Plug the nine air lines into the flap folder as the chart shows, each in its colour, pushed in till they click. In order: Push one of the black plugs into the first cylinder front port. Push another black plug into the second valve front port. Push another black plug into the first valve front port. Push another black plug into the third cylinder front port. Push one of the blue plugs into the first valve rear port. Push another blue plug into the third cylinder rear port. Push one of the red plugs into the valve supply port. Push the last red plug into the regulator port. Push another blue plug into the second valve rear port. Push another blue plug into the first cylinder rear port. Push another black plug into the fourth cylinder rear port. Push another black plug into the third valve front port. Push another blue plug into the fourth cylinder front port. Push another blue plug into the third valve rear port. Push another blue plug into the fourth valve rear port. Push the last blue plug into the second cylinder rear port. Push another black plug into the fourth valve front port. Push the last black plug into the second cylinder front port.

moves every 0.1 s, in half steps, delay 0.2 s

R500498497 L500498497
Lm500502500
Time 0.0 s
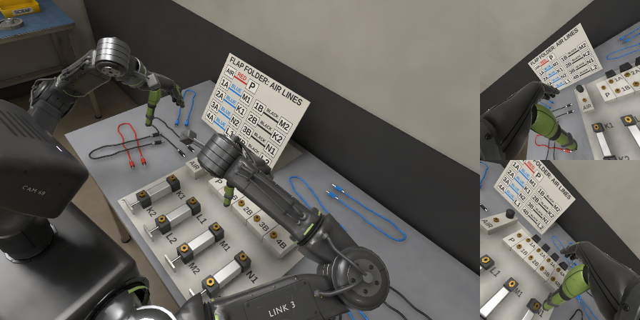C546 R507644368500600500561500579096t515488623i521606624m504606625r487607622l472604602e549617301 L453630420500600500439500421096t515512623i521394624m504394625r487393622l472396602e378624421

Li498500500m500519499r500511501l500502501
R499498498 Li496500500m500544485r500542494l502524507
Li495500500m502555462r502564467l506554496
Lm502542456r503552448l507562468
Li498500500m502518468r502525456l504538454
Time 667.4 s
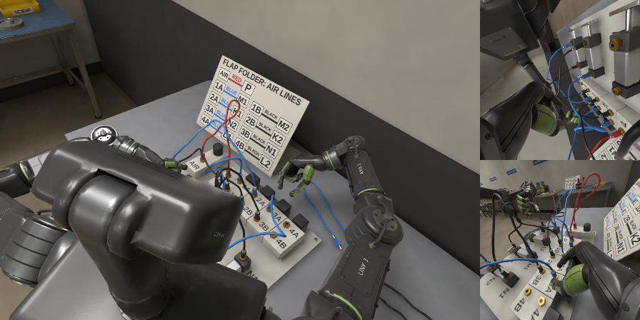C546 R542673392453568444422498563014t515527624i516567625m506544574r490541566l478539560e575634333 L468659392587534536462500592011t515472624i515434625m506457574r490460566l479461560e361644351

R520498481501504502500 L519498494500504500500 B502502511
R522498480501506502500 L521498493500506500500 B502502512
R526498479500506500500 L522498491500506500500 B502503513
R527498476500506500500 L526498490502506499500 B503503514
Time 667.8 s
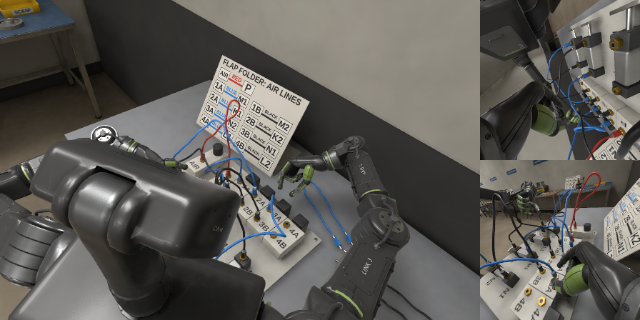C546 R542673392453568444422498563014t515527624i516567625m506544574r490541566l478539560e578635332 L468659392587534536462500592011t515472624i515434625m506457574r490460566l479461560e362646351

R528498474500506500500 L527498492502506499500 B503503515
R530498472500506500500 L531498491500506500500 B503503516
R531498469500506500500 L533496490500506500500 B503504518
R534498469500508500500 L532498489500508500500 B504504519
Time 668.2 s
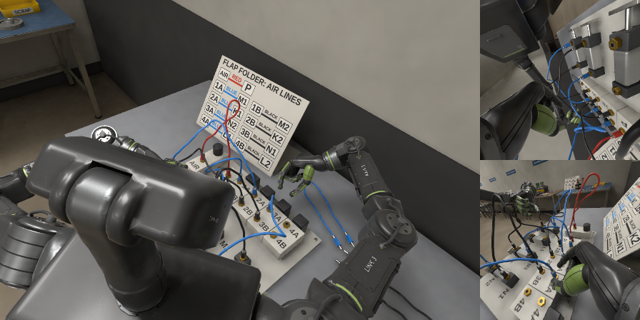C546 R542673392453568444422498563014t515527624i516567625m506544574r490541566l478539560e583636331 L468659392587534536462499593011t515472624i515434625m506457574r490460566l479461560e362650352

R535498467500508500500 L533498491500508500500 B504504520
R538498467500508500500 L537498490500508500500 B504504521
R538498466500508500500 L538498489501508502500 B504504521
R539498462498508501500 L538498487500508500500 B504505522
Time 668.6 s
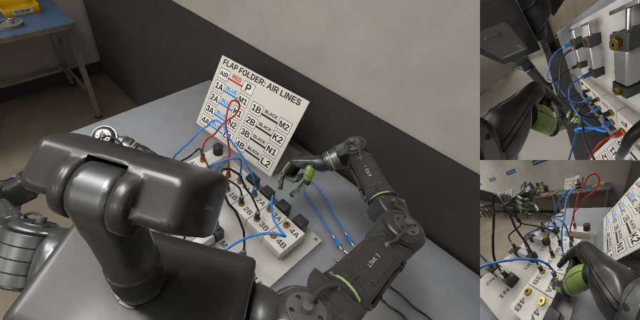C546 R542673392453568444422498563014t515527624i516567625m506544574r490541566l478539560e586636331 L468659392587534536462500593011t515472624i515434625m506457574r490460566l479461560e362653352

R540498463498510501500 L538498488500508500500 B504505523
R540496463500510500500 L538498489500510500500 B504505523
R541498462500510500500 L541498489500510500500 B504505523
R543498460500510500500 L542498487500510500500 B504505524
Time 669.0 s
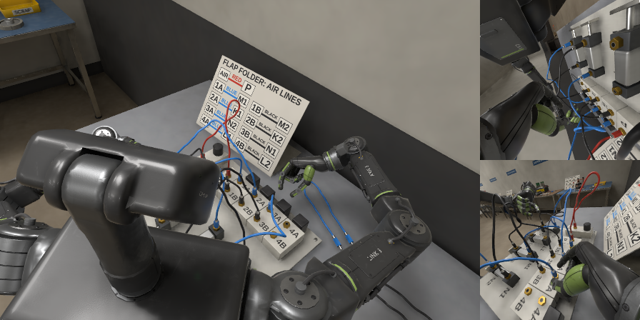C546 R542673392453568444423498563014t515527624i516567625m506544574r490541566l478539560e589635332 L468659392587534536462499592011t515472624i515434625m506457574r490460566l479461560e363656352

R542496462500508500500 L541498488500510500500 B505504524
R542498460500508500500 L540498487500510500500 B505505524
R543500461500510500500 L543498487500510500500 B504505525
R541498460500510500500 L541498489500508500500 B504505525
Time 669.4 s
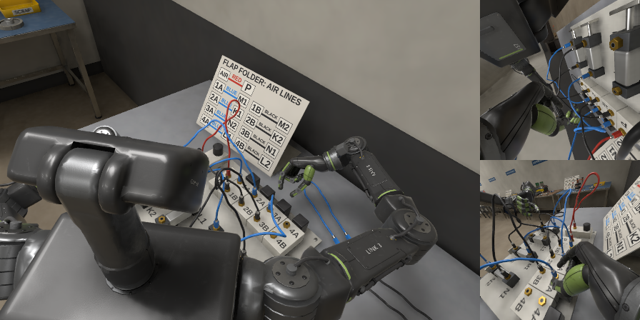C546 R542673392453568444423498563014t515527624i516567625m506544574r490541566l478539560e591634332 L468659392587534536462499593011t515472624i515434625m506457574r490460566l479461560e363658353

R542496459500510500500 L539498486502508500500 B505505524
R543496462500510500500 L539498486502510500500 B505505524
R539498465500508500500 L539498489500510500500 B504505524
R538498464500508500500 L539498490500510500500 B504505523
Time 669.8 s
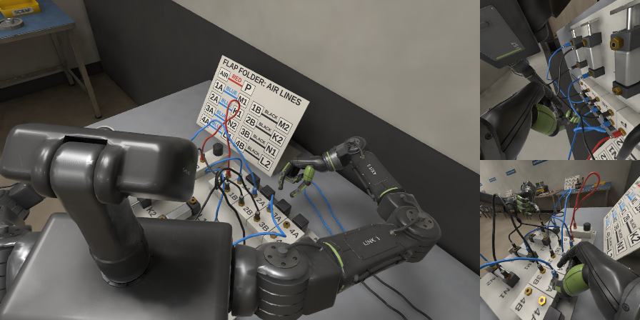C546 R543673392453568444423498563014t515527624i516567625m506544574r490541566l478539560e592632332 L469659392587534536462499592011t515472624i515434625m506457574r490460566l479461560e364660353

R539496463500508500500 L538498487500510500500 B504504522
R537496463500508500500 L536496487500508498500 B504504522
R538498466500510500500 L536498490500508498500 B504504522
R534498466500508500500 L534498490500508500500 B504504521
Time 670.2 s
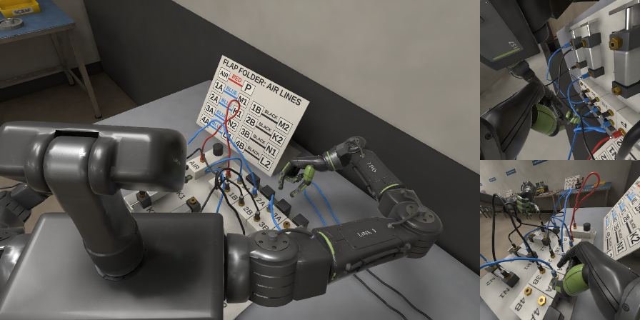C546 R543673392453568444422498563014t515527624i516567625m506544574r490541566l478539560e591629332 L469659392587534536462499593011t515472624i515434625m506457574r490460566l479461560e364661353

R533498467500508500500 L530498491500508500500 B504504520
R531498469500508500500 L531498489500508500500 B504504519
R530498470500506500500 L529498490500506500500 B503504518
R528496472500506500500 L527498490500506500500 B503504517
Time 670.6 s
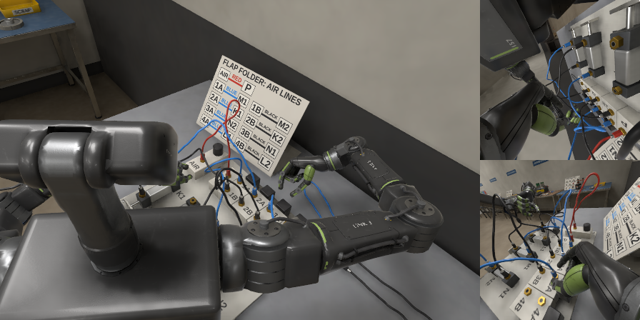C546 R543673392453568444423498563014t515527624i516567625m506544574r490541566l478539560e590625333 L469659392587534536462499593011t515472624i515434625m506457574r490460566l479461560e365661353

R527496472500506500500 L525498490500506500500 B503503516
R525498476500506500500 L525498492500506500500 B503503514
R523500478500504500500 L523498493500506500500 B502503513
R519498480500504500500 L519498492 B502502512
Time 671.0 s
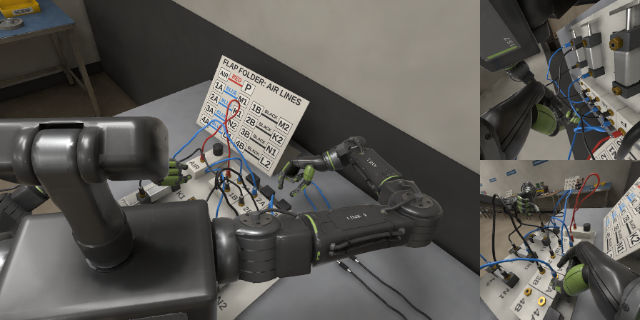C546 R542673392453568444423498563014t515527624i516567625m506544574r490541566l478539560e588621334 L468659392587534536462500592011t515472624i515434625m506457574r490460566l479461560e365661352

R517496482500504500500 L515498494502504500500 B502502511
R516496484500504500500 L515498494 B502502509
R512498488 L511498494500504500500 B501502508
R508498489500502500500 L507498493 B501501507
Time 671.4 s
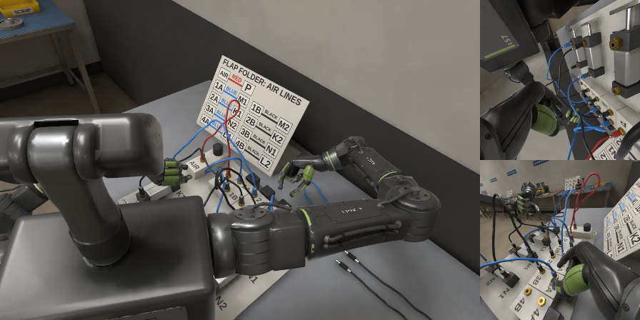C546 R542673392453568444422498563014t515527624i516567625m506544574r490541566l478539560e587619336 L468659392587534536462499592011t515472624i515434625m506457574r490460566l479461560e365661352

R508498489 L507498495 B501501505
R505498493500502500500 B501501503
R503498496 L502498498
R499496496
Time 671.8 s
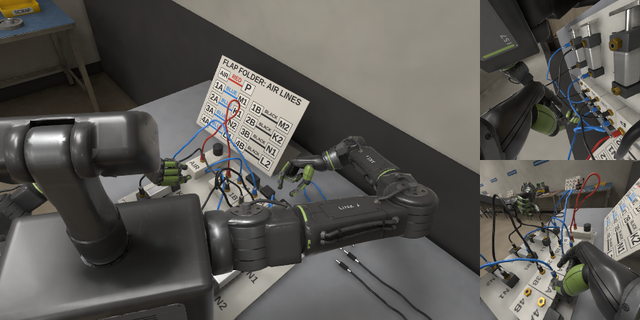C546 R542673392453568444422498563014t515527624i516567625m506544574r490541566l478539560e586617336 L468659392587534536462499592011t515472624i515434625m506457574r490460566l479461560e365661352

L498498498500502500500
hold
L498496498
hold
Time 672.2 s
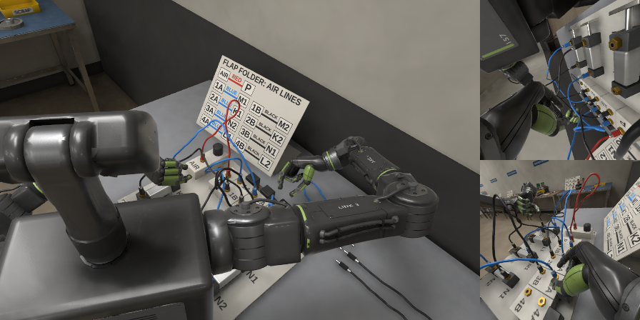C546 R542673392452568444422498563014t515527624i516567625m506544574r490541566l478539560e586617336 L468659392587534536462499592011t515472624i515434625m506457574r490460566l479461560e365661352

hold
R498498498
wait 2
R498498498
Re499494504 L498500498e502496498
Re499486508 Le503490494
Re498480510 Le503484492
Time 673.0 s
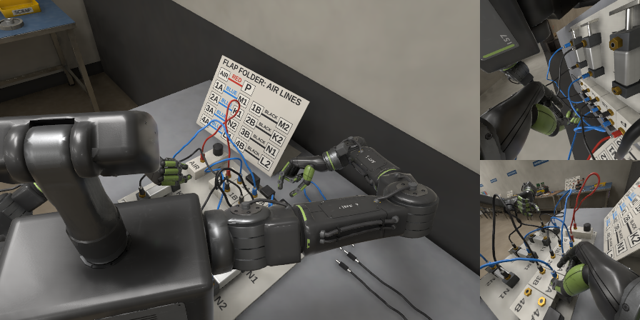C546 R542674392452568444422498563014t515527624i516567625m506544574r490541566l478539560e586617336 L468659392587534536462499593011t515472624i515434625m506457574r490460566l479461560e365661352

Re498478512 Le504482490
Re498478512 Le504482490
Re498480512 L499498496e503482492
Re498484510 Le503486494
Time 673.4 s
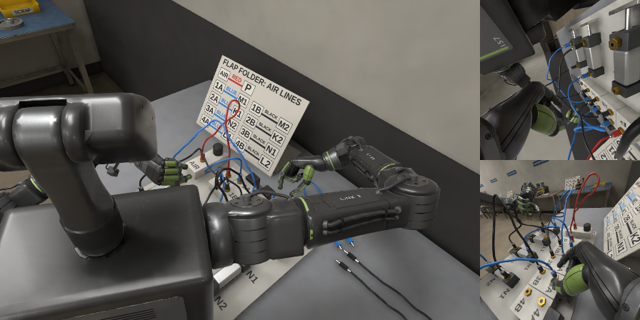C546 R542673392452568444422498563014t515527624i516567625m506544574r490541566l478539560e585613338 L468659392587534536462499593011t515472624i515434625m506457574r490460566l479461560e365658350

hold
L498498498
hold
hold
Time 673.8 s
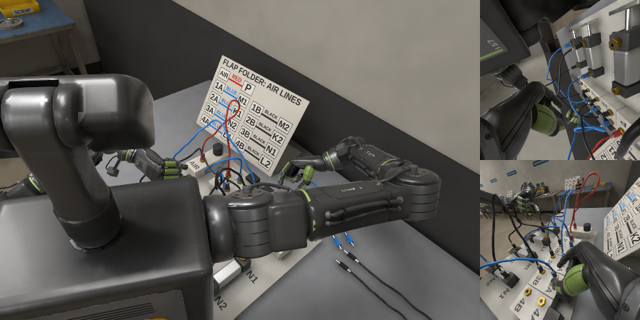C546 R542674392452568444422498563014t515527624i516567625m506544574r490541566l478539560e585609340 L468659392587534536462499593011t515472624i515434625m506457574r490460566l479461560e366655349

hold
R498496498
E494500
E474500
E442501
E408501
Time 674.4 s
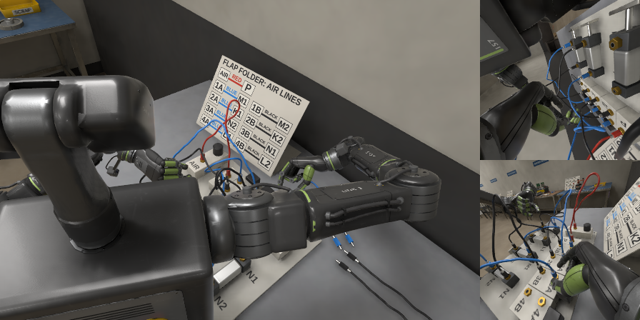C546 R542673392452568444422498563014t515527624i516567625m506544574r490541566l478539560e585609340 L468659392587534536462499593011t515472624i515434625m506457574r490460566l479461560e366655349

E381501
E364502
E361502
E372502
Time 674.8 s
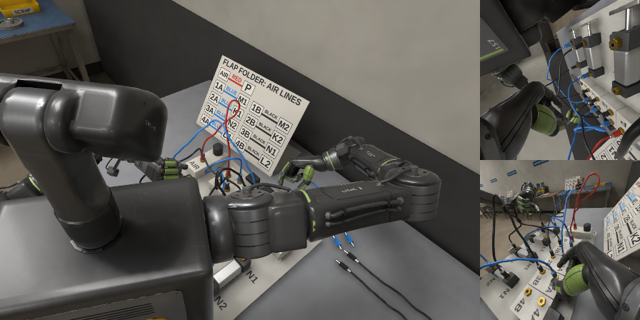C546 R542673392452568444422498563014t515527624i516567625m506544574r490541566l478539560e585609340 L468659392587534536462499593011t515472624i515434625m506457574r490460566l479461560e366655349

E397501
E432501
hold
hold
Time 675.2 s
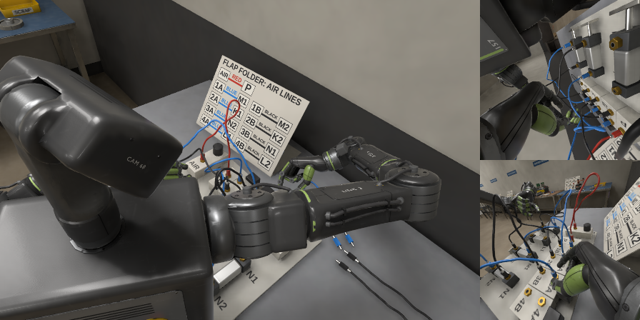C546 R542673392452568444422498563014t515527624i516567625m506544574r490541566l478539560e585609340 L468659392587534536462499593011t515472624i515434625m506457574r490460566l479461560e366655349

hold
hold
hold
hold
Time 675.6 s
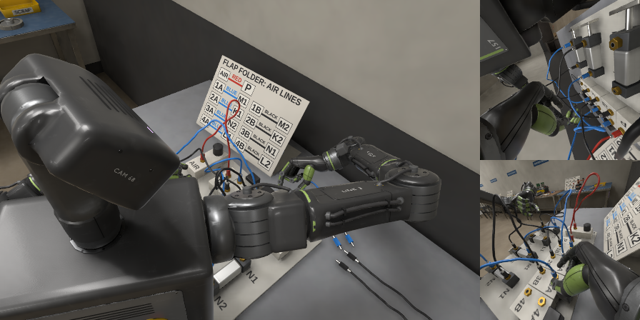C546 R542673392452568444422498563014t515527624i516567625m506544574r490541566l478539560e585609340 L468659392587534536462499593011t515472624i515434625m506457574r490460566l479461560e366655349

R501498496500498500500
R515500489500486500500
R531502482500474500500t500499500
R538502480500468500500t500504499i500495499l501500499
R541502480500468500500t500499500i499500500l501500500
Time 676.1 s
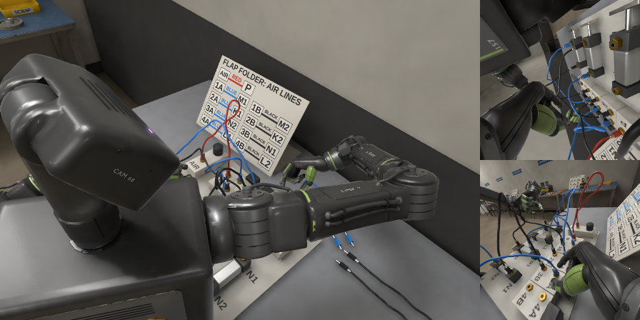C546 R545674391456568441418498557014t515527624i516567625m506544574r490541566l478539560e585610340 L468659392587534536462499593011t515472624i515434625m506457574r490460566l479461560e366655349

R540502482500468500500t500505499i500495499l500500499
R538502480500466500500t500499501i500501501l500500501
R538502478500466500500t500502500i501497499l499500500
R538502478498468499500t500497501i500501500l500500501
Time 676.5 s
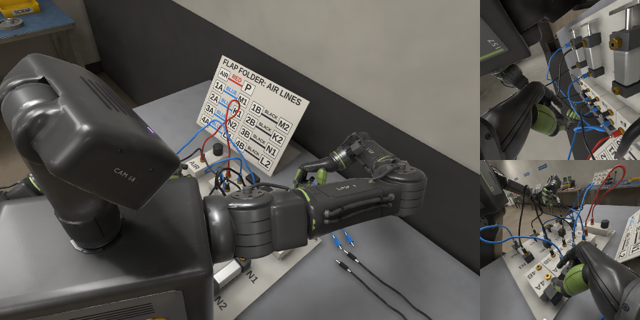C546 R555675387472568432407497536010t515529623i515564625m506544574r490541566l479539559e583614346 L468659392587534536462499593011t515472624i515434625m506457574r490460566l479461560e366655349

R537502479500468497500t499499500i499501500
R537504479501466498500t499500500
R538504478500466500500t500505499i500496499m500500499r500500499l500500499
R537508476500468500500t500501500i500501500m500500501r500499500l501500500e491502519
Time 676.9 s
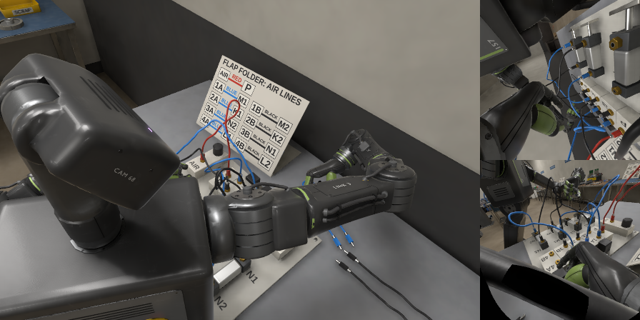C546 R564676382490568427401498512012t515528624i515565625m506544574r490541566l479539560e581617350 L468659392587534536462499593011t515472624i515434625m506457574r490460566l479461560e366655349

R538526472504470498500i500501500m500500501
R540546469510470498500i500502501
R542558465510470498500
R540556466510470501500
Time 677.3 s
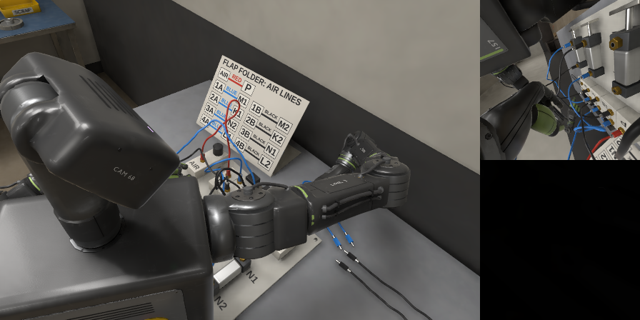C546 R574681377507569428401498488010t515530624i515565625m507544574r490540566l479539560e580618353 L468659392587534536462499593011t515472624i515434625m506457574r490460566l479461560e366655349

R532552472508476499500
R520546480507484498500
R509538489504492498500
R501530496
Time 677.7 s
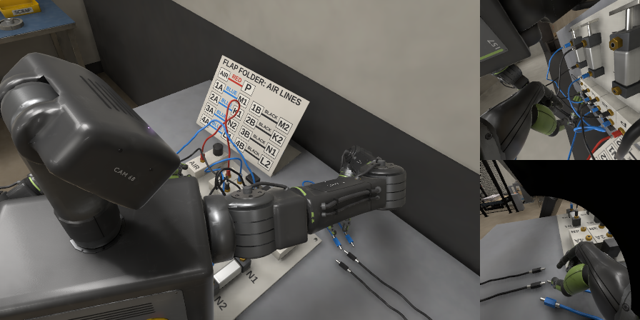C546 R583694371521574436405500469011t515529624i515565626m507544575r490540566l479539560e579620353 L468659392587534536462499593011t515472624i515434625m506457574r490460566l479461560e366655349

R498516499
hold
hold
hold
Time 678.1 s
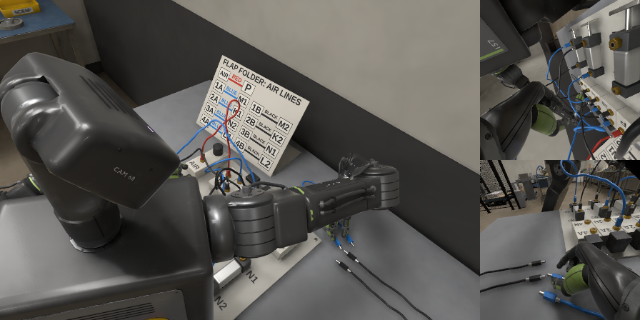C546 R583700371522574437406500467011t515529624i515565626m507544575r490540566l479539560e578623355 L468659392587534536462499593011t515472624i515434625m506457574r490460566l479461560e366655349

hold
hold
R497496497
R494496498
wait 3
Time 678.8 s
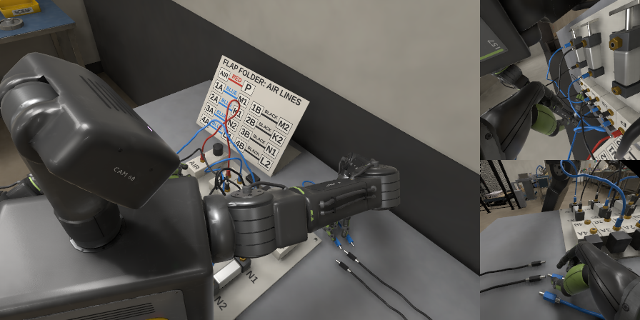C546 R583699371522574437406500467011t515529624i515565626m507544575r490540566l479539560e578623354 L468659392587534536462499593011t515472624i515434625m506457574r490460566l479461560e366655349

R500510497
R501524498
R500522497
R498512499
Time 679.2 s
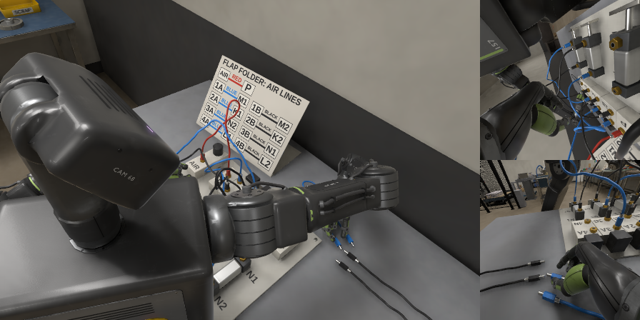C546 R583701371522574437406500467011t515529624i515565626m507544575r490540566l479539560e578624355 L468659392587534536462499593011t515472624i515434625m506457574r490460566l479461560e366655349

R498506499
R498506496
hold
hold
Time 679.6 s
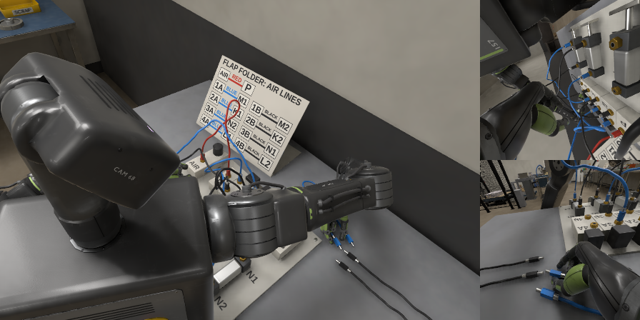C546 R583704371522574437406500467011t515529624i515565626m507544575r490540566l479539560e576626357 L468659392587534536462499593011t515472624i515434625m506457574r490460566l479461560e366655349

Rt500504500i500494500
hold
Rt500504501i500494500
Rt500504500i501494500
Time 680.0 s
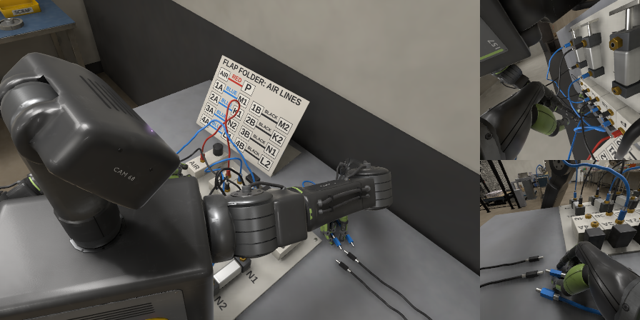C546 R583705371522574437406500467006t515532624i515561626m507544575r490540566l479539560e576627357 L468659392587534536462499593011t515472624i515434625m506457574r490460566l479461560e366655349

Rt500504500i501494500
Rt500506498i501493498m500500499
Rt502518493i503482492m500500497r500501498l500500498
Rt504529487i506472485r500500497l500500497
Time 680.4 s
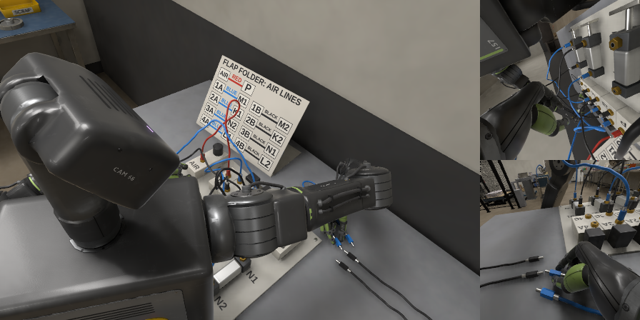C546 R583705371522574437406500467003t515533625i516558627m507544575r490540566l479539560e576627357 L468659392587534536462499593011t515472624i515434625m506457574r490460566l479461560e366655349

Rt504532485i506470483m500500497
Ri506470484m500500497r500500497l500500497
Rm500500497r500500497
Rm500500497l501500498
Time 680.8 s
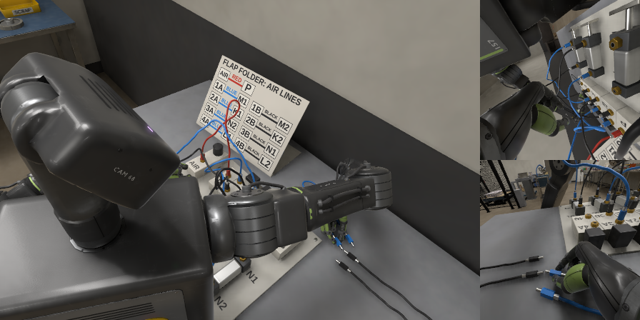C546 R583705371522574437406500467000t515535624i516556625m507544571r491540563l479539557e576627357 L468659392587534536462499593011t515472624i515434625m506457574r490460566l479461560e366655349

Rm500500497r500500497l501501498
hold
Rm500500497r500501497l500500498
R498496499m500500497l500500498
R498488499
R497476497m500501498r499501499l500501499
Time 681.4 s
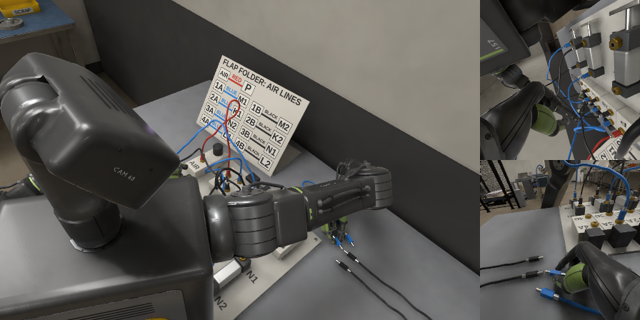C546 R583705371522574437406500467000t515535624i516557625m507544567r491540559l479540553e576627357 L468659392587534536462499593011t515472624i515434625m506457574r490460566l479461560e366655349

R497452497
R498438499
R500456497t505531486m500500499r500501499l500501499
hold
